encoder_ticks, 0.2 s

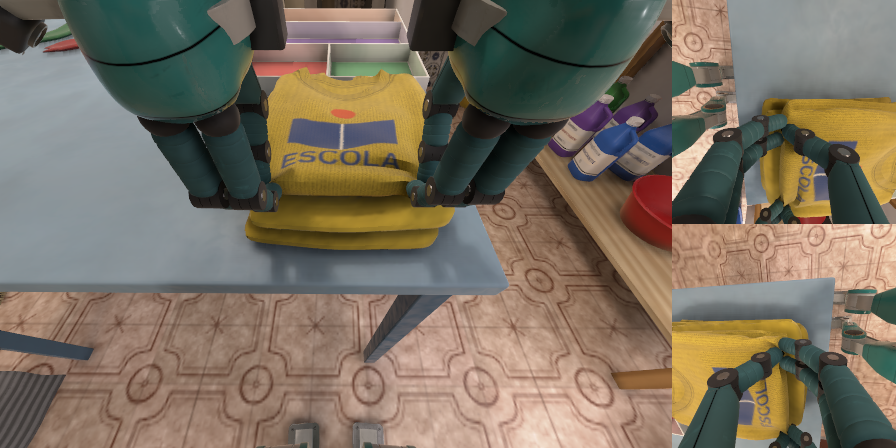R joints 106 45 -105 131 -105 64 111, 323 -79 69, 15 -1 -99, -99 1 -15, 0, tips 0 -10 145, 12 2 147, -12 2 146. L joints 117 39 -115 129 -102 52 113, 325 64 69, 16 0 -99, 99 -1 16, 0, tips 0 7 143, 12 -5 144, -12 -7 145. Torso joints 483. Base. Head 0 54. Camera 181 0 208, 58 0 -81, 0 -100 0
3258,2561,856,3534,852,2771,3308,0,0,-10,145,12,2,147,-12,2,146,3383,2491,739,3511,887,2641,3339,0,0,7,143,12,-5,144,-12,-7,145,483,0,0,2048,2047,2667

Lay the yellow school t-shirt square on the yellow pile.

3256,2559,856,3543,845,2774,3321,0,0,-4,143,12,-4,144,-12,-1,144,3381,2488,740,3520,879,2644,3352,0,0,6,142,12,-4,144,-12,-5,144,483,0,0,2048,2047,2665
